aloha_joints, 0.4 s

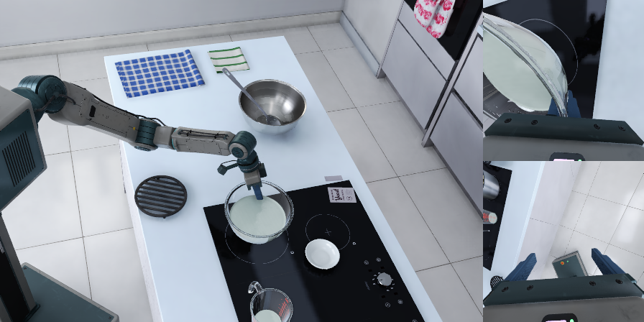R joints 2 116 131 -74 55 60, 444 -381 362, 31 14 -94, -31 -92 -23, 110. L joints 26 37 84 38 -88 31, 661 521 101, 39 -2 -92, -52 82 -24, 9. Torso joints 880. Camera 1055 -593 1578, -26 61 -75, 88 47 8
[0.461, 0.647, 1.458, 0.663, -1.533, 0.535, 0.08, 0.032, 2.031, 2.279, -1.286, 0.966, 1.047, 1.00, 0.880]

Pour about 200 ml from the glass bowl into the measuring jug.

[0.441, 0.682, 1.469, 0.761, -1.490, 0.559, 0.00, 0.047, 2.005, 2.283, -1.301, 0.991, 1.054, 1.00, 0.881]
